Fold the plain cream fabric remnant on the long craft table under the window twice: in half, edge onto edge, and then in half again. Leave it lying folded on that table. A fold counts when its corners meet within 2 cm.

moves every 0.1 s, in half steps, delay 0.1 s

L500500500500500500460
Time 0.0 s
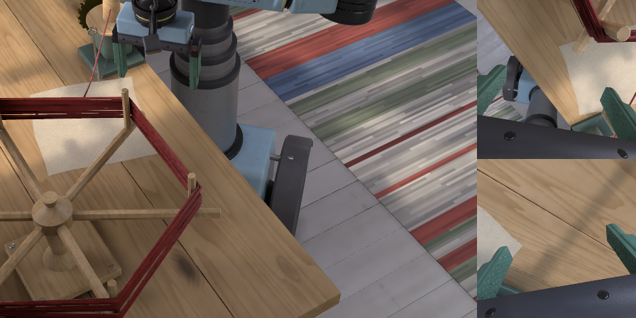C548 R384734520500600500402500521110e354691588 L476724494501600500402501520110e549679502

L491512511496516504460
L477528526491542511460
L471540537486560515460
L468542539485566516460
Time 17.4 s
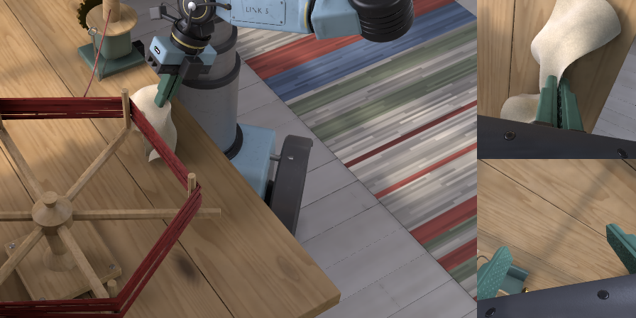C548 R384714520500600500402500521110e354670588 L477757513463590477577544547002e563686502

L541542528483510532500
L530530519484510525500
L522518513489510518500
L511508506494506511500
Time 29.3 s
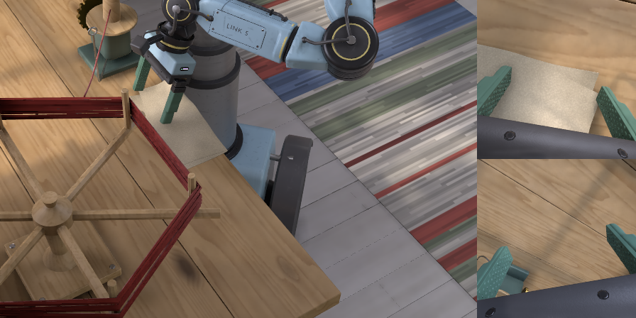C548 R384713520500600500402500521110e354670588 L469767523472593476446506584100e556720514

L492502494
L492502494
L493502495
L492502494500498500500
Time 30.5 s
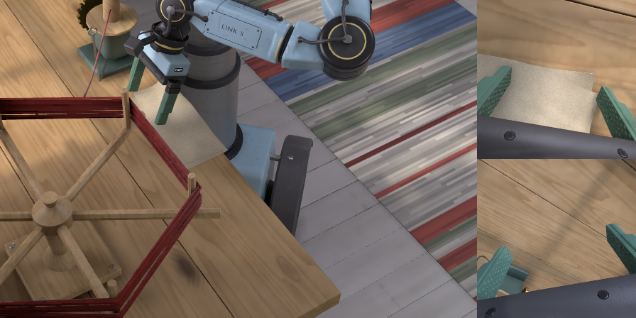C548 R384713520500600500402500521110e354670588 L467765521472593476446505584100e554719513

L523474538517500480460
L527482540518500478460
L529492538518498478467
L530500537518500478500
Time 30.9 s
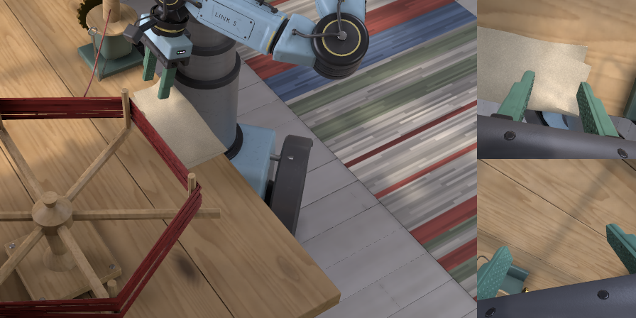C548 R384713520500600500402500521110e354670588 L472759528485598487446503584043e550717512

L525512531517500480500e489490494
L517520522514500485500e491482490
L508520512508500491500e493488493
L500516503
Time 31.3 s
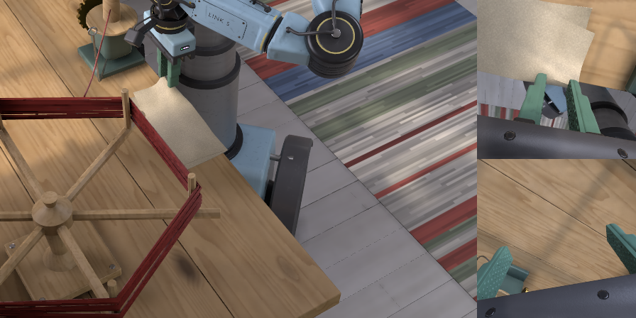C548 R384714520500600500402500521110e354670588 L477761535498600498446501584024e548715511

L495516497
L493516495
L492514494
L491514492
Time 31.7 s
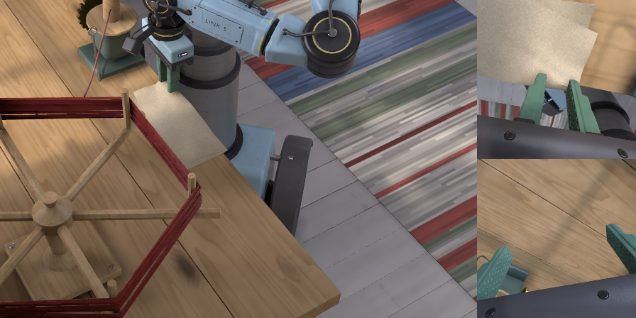C548 R384713520500600500402500521110e354670588 L477764535500600500446500584024e547715511

L492514494
L493510495
L496506498
hold
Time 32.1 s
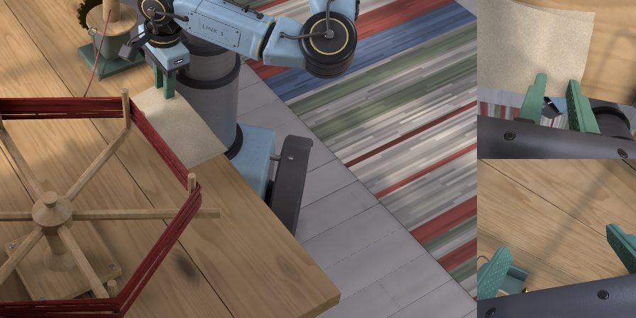C548 R384713520500600500402500521110e354670588 L475767533500600500446500584024e546716512

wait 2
L499500499
hold
L496502498
L496504498
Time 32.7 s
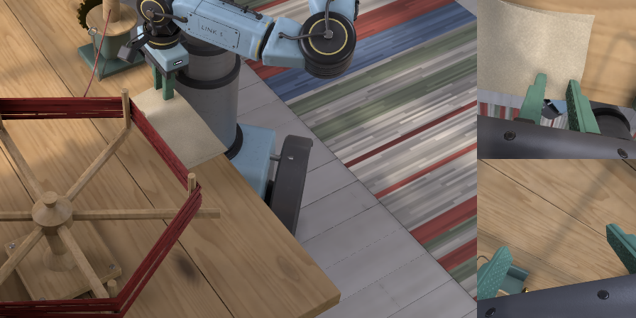C548 R384713520500600500402500521110e354670588 L475768533500600500446500584024e546716512

hold
L500504500
L501504501
L505504503
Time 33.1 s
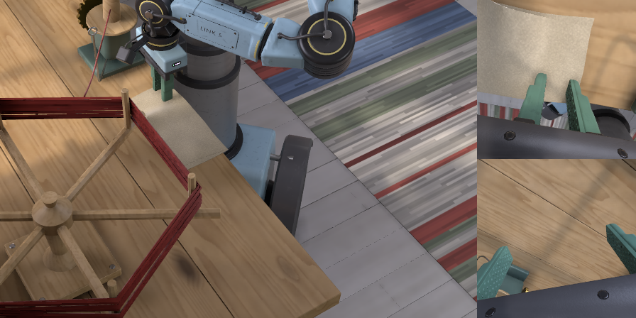C548 R384713520500600500402500521110e354670588 L474768533500600500446500584024e545717512

L510504505
L511504506
L512504508
L514504509
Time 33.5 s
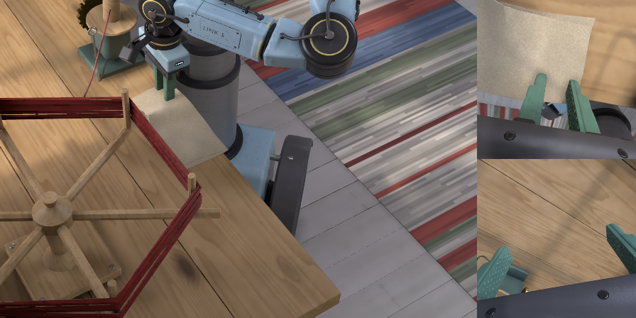C548 R384713520500600500402500521110e354670588 L476768534500600499446500584024e547717512

L512504508
hold
hold
hold
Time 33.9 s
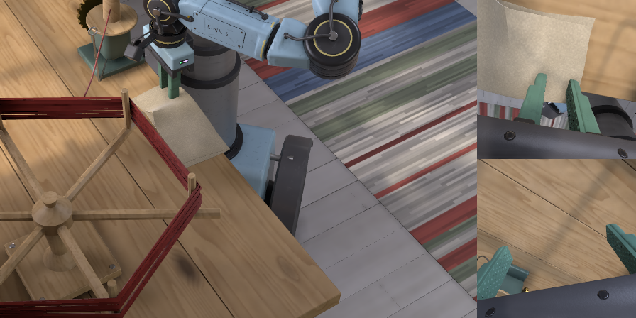C548 R384713520500600500402500521110e354670588 L477768535500600499446500584024e548717512

L501504501501506499500
L500504500501512499500
L499504499500514500500
L499502499500514500500
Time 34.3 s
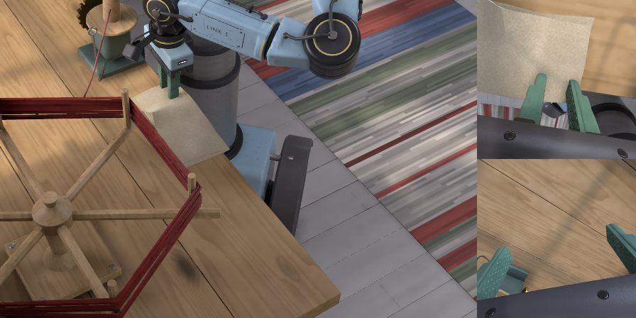C548 R384713520500600500402500521110e354670588 L477768535500600500451500587024e548717512

L500498500
L500490497500504500500
L505472493
L509460489
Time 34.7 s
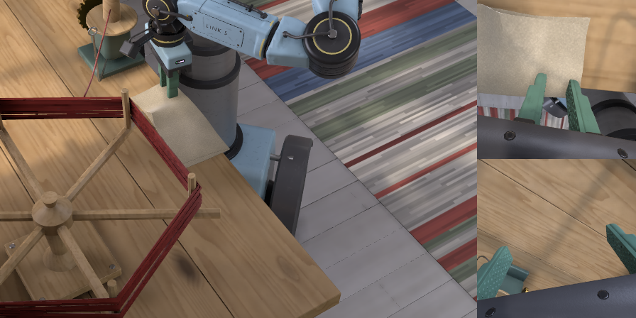C548 R384713520500600500402500521110e354670588 L477767534500600500456500590024e548716511

L506470492
hold
hold
hold
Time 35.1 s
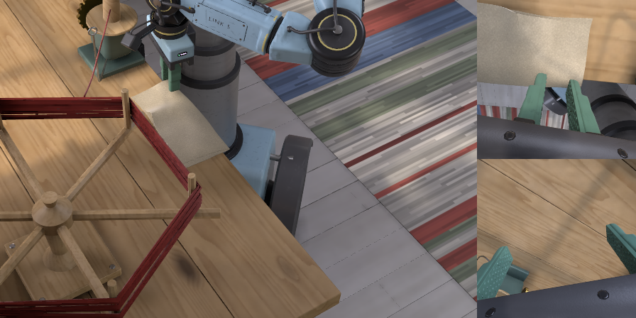C548 R384713520500600500402500521110e354670588 L478762533500600500456500590024e549713510

L518504490471526507535
L534504481442554517500
L539500481432566520500
L536498484432566520500
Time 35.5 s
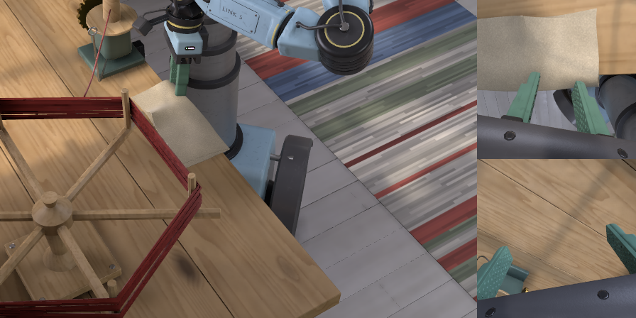C548 R384713520500600500402500521110e354670588 L483762530489596475479523595046e553711509

L534498484432564520500e558474496
L531496486434562519500
L527494492437560519500
L524494500438560518500
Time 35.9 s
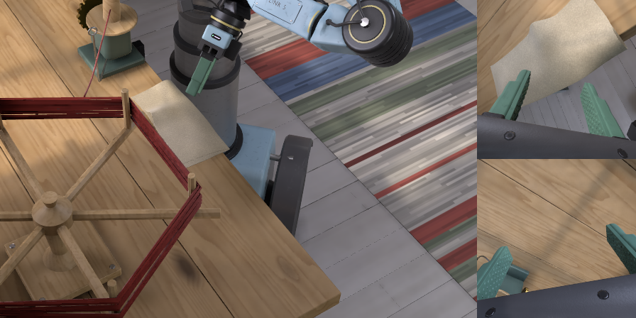C548 R384713520500600500402500521110e354671588 L490762527456572446515566574059e565706508

L514498519437560519500e571508528
L502504544438560521500e573540552
L482514573450548516500e554572564
L462520590468530510500e515596567
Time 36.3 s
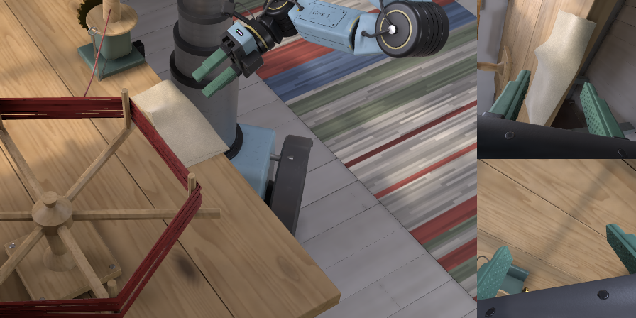C548 R384713520500600500402500521110e354670588 L492762534424539448528592528059e581708514

L464516567486514505500e496574549
L483506529
hold
hold
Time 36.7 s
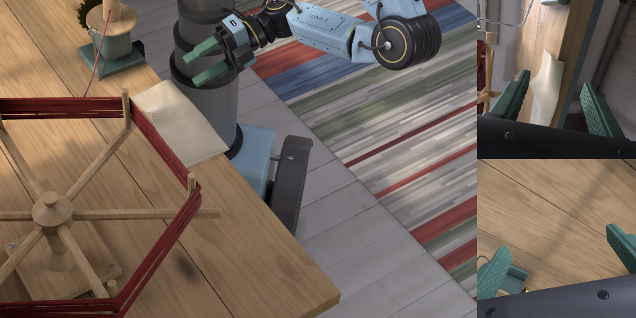C548 R384713520500600500402500521110e354670588 L487765546418531452527595516059e583722524

hold
hold
L481504488494500511500e498514510
L463508477488500519500e495528521
L458508473491500514500e492528521
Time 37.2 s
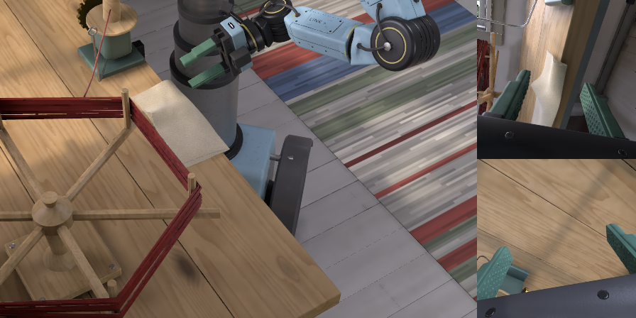C548 R384713520500600500402500521110e354670588 L484766544417526451522597513059e582723525

L460502476497500505500e492518512
L470494481e490508501
L481490488500500500483
L490488495
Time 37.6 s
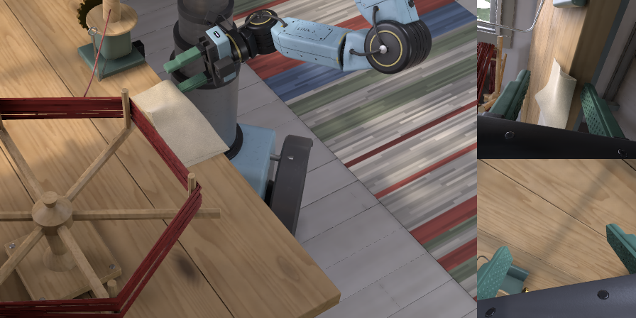C548 R384714520500600500402500521110e354670588 L477766539416521450518598510059e580727527

L497492500500500500461
L503500500
L504506502500500500469
L505512503
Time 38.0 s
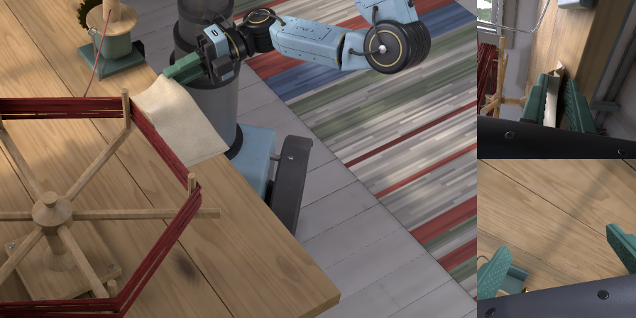C548 R384713520500600500402500521110e354670588 L476765539416520450518598510013e580727527

L504514502
L503512503
L501508501
hold
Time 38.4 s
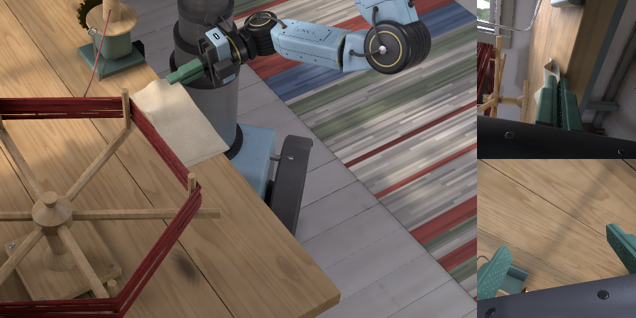C548 R384713520500600500402500521110e354670588 L477767540416520451518598510002e580728528

hold
hold
L501472499519496515500
L503446495541490533500
L508436488556488544500e531482505
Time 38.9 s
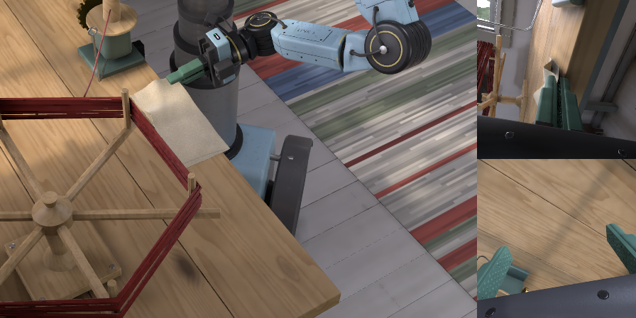C548 R384714520500600500402500521110e354670588 L477765539415519451513598516002e581728528

L512438481562488549500e535478503
L517442468567488551500e545472505
L522446459568490552500e549466507
L527452449569492554500e553460509
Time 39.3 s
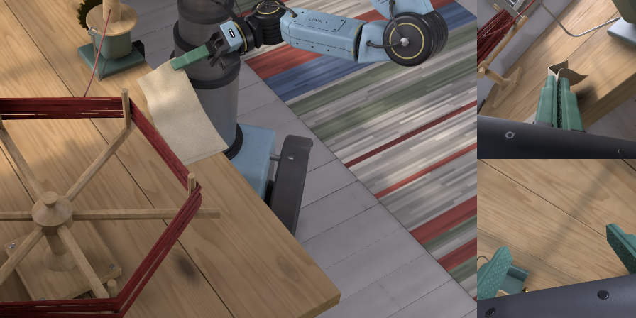C548 R384714520500600500402500521110e354670588 L479752535415513450479579557002e589723529

L530462444568494552500e550460511
L532476439561494547500e546464513
L530484444550496541500e536470513
L519492464530498524500
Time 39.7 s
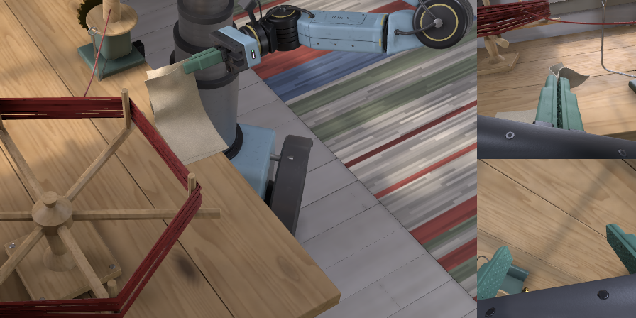C548 R384714520500600500402500521110e354670588 L485744523414506450454531583002e600715531

L508498488511500509500
hold
hold
hold
